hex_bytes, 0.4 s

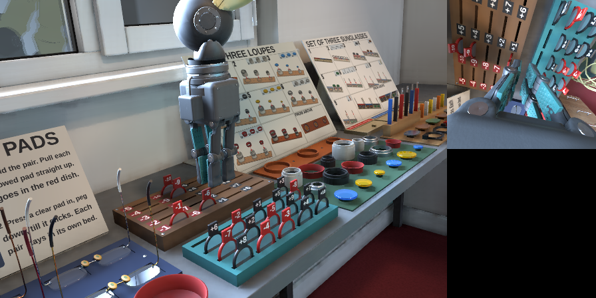R -30 220 596, -1 100 0, 70 1 -71, 13. Camera 294, -2 30 96, 100 8 0

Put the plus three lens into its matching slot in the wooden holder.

BE3970867800800800E24
